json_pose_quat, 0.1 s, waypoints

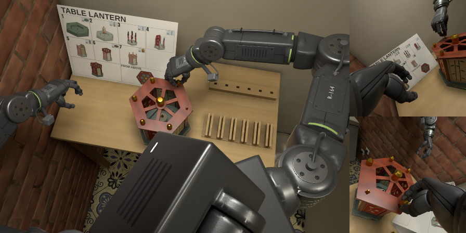R 471 -120 242, -2 0 -100, 26 96 0, 10, tips 12 26 105, 20 47 106, 6 50 105, -8 34 54, -18 33 49. L 516 198 260, -4 -27 -96, -74 66 -15, 30, tips 13 -17 105, 20 -60 106, 5 -60 105, -8 -34 56, -18 -33 50. Base. Camera 81 29 1063, 32 -11 -94, -34 -94 0
{"right": {"position": [0.471, -0.120, 0.242], "rotation": [0.009, -0.133, -0.991, 0.001], "gripper": 0.010, "thumb": [0.012, 0.026, 0.105], "index": [0.020, 0.047, 0.106], "middle": [0.006, 0.050, 0.105], "ring": [-0.008, 0.034, 0.054], "little": [-0.018, 0.033, 0.049]}, "left": {"position": [0.516, 0.198, 0.260], "rotation": [0.074, 0.398, -0.907, 0.117], "gripper": 0.030, "thumb": [0.013, -0.017, 0.105], "index": [0.020, -0.060, 0.106], "middle": [0.005, -0.060, 0.105], "ring": [-0.008, -0.034, 0.056], "little": [-0.018, -0.033, 0.050]}, "base": [0.000, 0.000, 0.000]}

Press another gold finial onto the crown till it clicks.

{"right": {"position": [0.471, -0.121, 0.239], "rotation": [0.000, -0.133, -0.991, 0.000], "gripper": 0.000, "thumb": [0.013, 0.031, 0.104], "index": [0.020, 0.044, 0.105], "middle": [0.006, 0.049, 0.105], "ring": [-0.008, 0.034, 0.053], "little": [-0.018, 0.033, 0.050]}, "left": {"position": [0.517, 0.199, 0.260], "middle": [0.005, -0.061, 0.105]}, "base": [0.000, 0.000, 0.001]}
